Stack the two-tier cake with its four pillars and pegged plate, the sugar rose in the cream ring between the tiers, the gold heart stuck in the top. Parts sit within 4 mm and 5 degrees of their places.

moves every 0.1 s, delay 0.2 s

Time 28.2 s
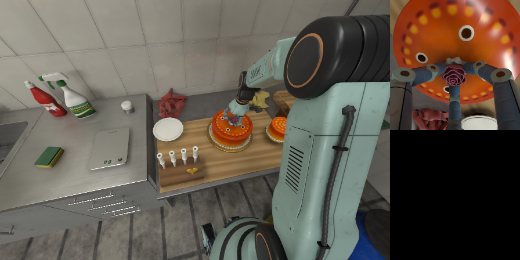C551 R549638377498599512427507432031t500475646i520511646m480511646e548523300

Rt500494500i507503500m494504500
Ri506503500m494504500
hold
Rm498501500
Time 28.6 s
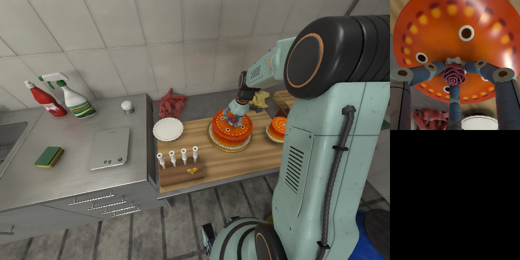C551 R549638377498599512427507432039t500471646i523513646m476513646e548523300

R500496500
R500489499
R499483498t500504500i496498500m504498500
R496480496
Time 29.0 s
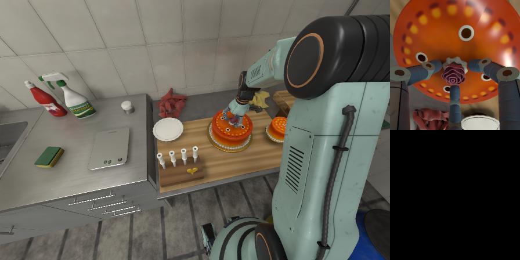C551 R549638377498599512427507432047t500469646i527515646m473515646e548523300

R488479489499502500500
R477481477498504500500i498499499m503499499
R470483469498507500500t500505499i493496498m507496498
R466485465497511501500t500501500i498499500m502499500
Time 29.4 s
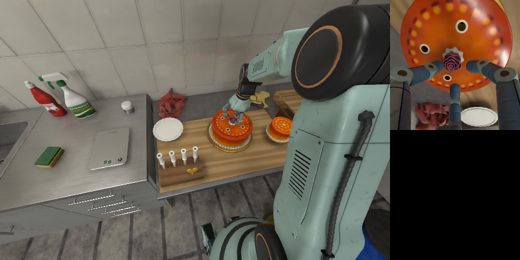C551 R547629374498599512426506433039t500472646i524514646m476514646e547519294

R464488463496514501500t500504499i495497499m505497499
R462490463496516500500t500498501i503502501m497502501
R461492463495517500500i503502501
R463495463495516501500t500498501
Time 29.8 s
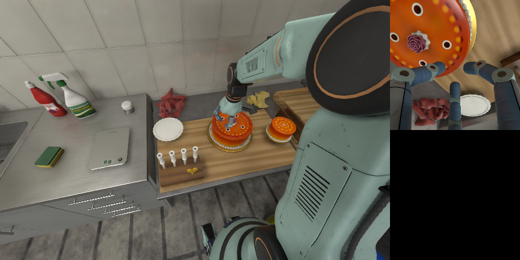C551 R533623359499600509416504446032t500475646i520511645m480512645e543513282

R463497464496515501500m498501501
R461498464496514501500
R461500466496510501500
R465504468497506501500
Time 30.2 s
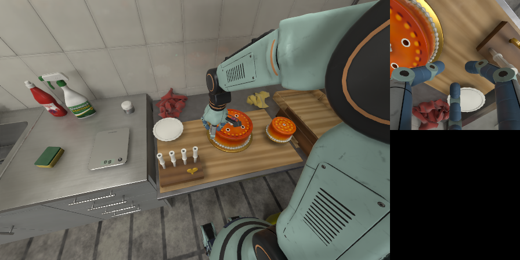C551 R516620343501600504405502467037t500473647i523513646m477513646e541510273

R471507474
R481509482499501501500
R491508490
R497505496
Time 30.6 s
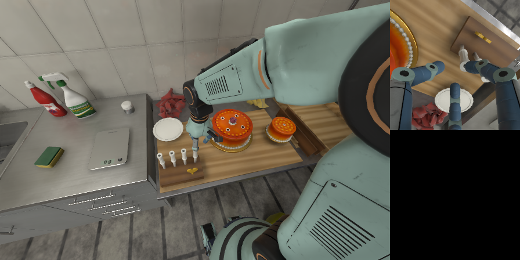C551 R501621329501600500403501478037t500473647i523513646m477514647e539509269

R499501500
hold
hold
R501506500
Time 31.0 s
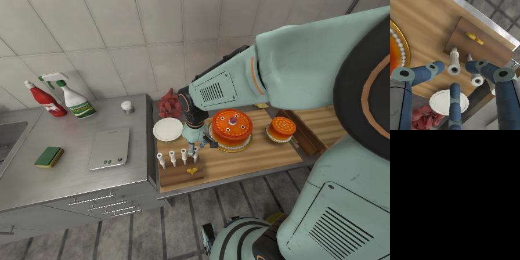C551 R499623327500600500402500478037t500473647i523513646m477514647e538509269

R502512500
R501516501
R501518501
R501515500
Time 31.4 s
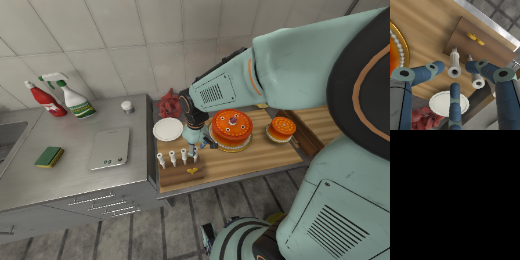C551 R499626327500600500402500478037t500473647i523513646m477514647e538509271

R501510499
R501505499
hold
hold
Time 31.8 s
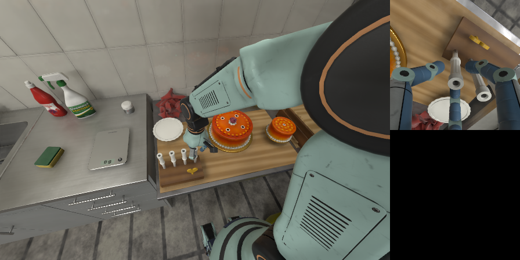C551 R499632327500600500402500478037t500473647i523513646m477514647e536511274

Rt500506500i495497500m505497500
Rt500512500i490494500m510494500
Rt500505500i497498500m503498500
Rt500504498i494497497m507496497
Rt500503500i496498500m504498500
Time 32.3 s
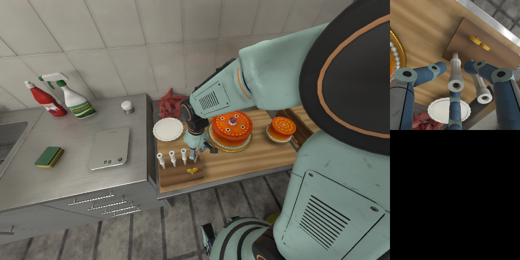C551 R500632327500600500402500478028t500479647i519511647m481511647e536511274

Rt500504499i496498499m504498499
Rt500506498i494497498m506496497
Rt500507497i491495495m509494495
Rm509495495
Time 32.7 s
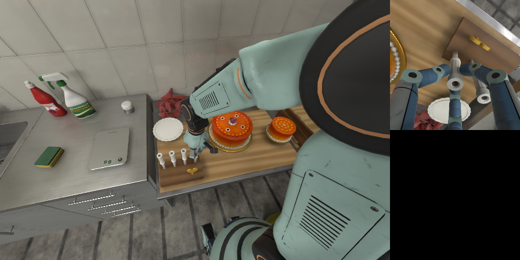C551 R500632327500600500402500478016t500484646i514508646m486508646e536511274

hold
Rt500506497i492495496
hold
hold
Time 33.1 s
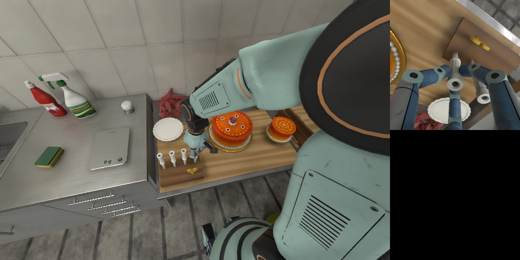C551 R500632327500600500402500478014t500486645i513508645m487507645e536511274

R499493500
R499486500
R501480500
R502476502
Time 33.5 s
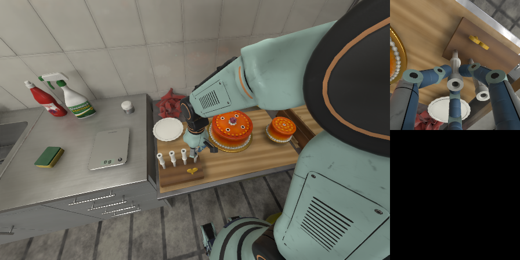C551 R499630327500600500402500478014t500486645i513507645m487507645e536510273

R506477510
R510479519
R515477529
R519474535
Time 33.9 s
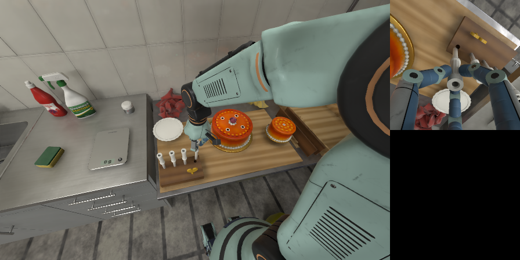C551 R501621330500600500402500478014t500486645i513507645m487507645e539509269

R523473537
R524474537
R525475539
R525477540
